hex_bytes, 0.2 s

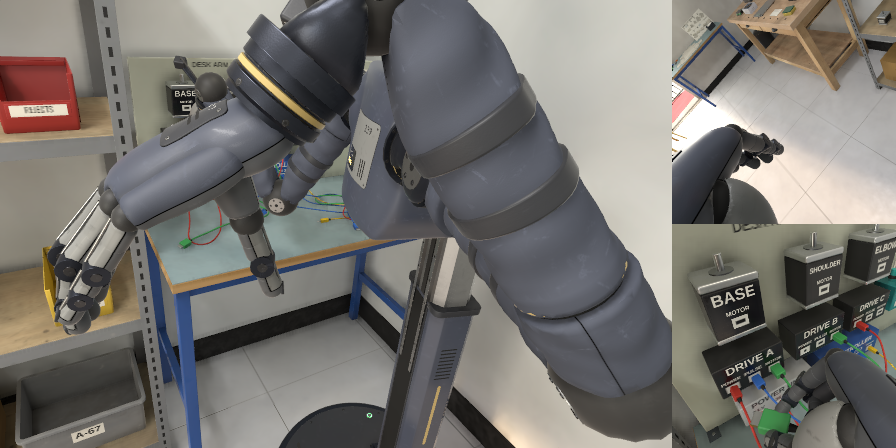R -368 353 1192, -61 77 21, 32 -1 95, 6, tips 15 33 124, 16 62 126, 6 45 62, -10 43 56, -22 42 51. L -87 185 247, 0 100 0, 97 0 22, 96, tips 15 12 123, 21 -106 124, 4 -106 125, -13 -107 122, -28 -104 102. Base. Camera 666, 4 46 89, 100 -9 0

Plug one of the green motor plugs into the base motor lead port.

89289B7D26EF7E095FFFF7EE78C8467E386D8478008008008008008007FB80D7F3800800800800800800000800800800800800800800800800800800800800800800800800800
